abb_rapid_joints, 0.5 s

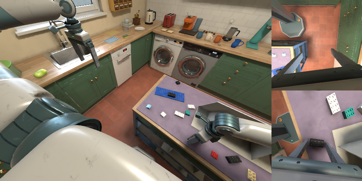R joints 84 46 -116 131 -114 71 32, 420 -214 895, 0 0 -100, 85 -53 0, 80. L joints 12 106 -3 116 108 -92 24, 400 543 1204, 0 0 -100, 0 100 0, 128. Torso joints 810. Base. Camera 120 40 1530, 54 32 -78, 51 -86 0
T_ROB_R: MoveAbsJ [84.1,46.1,-115.7,130.8,-113.9,70.8,31.6], vmax, fine, tool0;
T_ROB_R: g_MoveTo 80.4;
T_ROB_L: MoveAbsJ [12.5,105.8,-3.1,116.1,108.1,-91.7,24.3], vmax, fine, tool0;
T_ROB_L: g_MoveTo 128.0;
Set_torso [809.8];
Set_base [0.0,0.0,0.0];

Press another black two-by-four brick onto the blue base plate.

T_ROB_R: MoveAbsJ [83.4,46.1,-115.9,130.4,-114.7,70.5,31.6], vmax, fine, tool0;
Set_base [0.0,0.1,0.0];
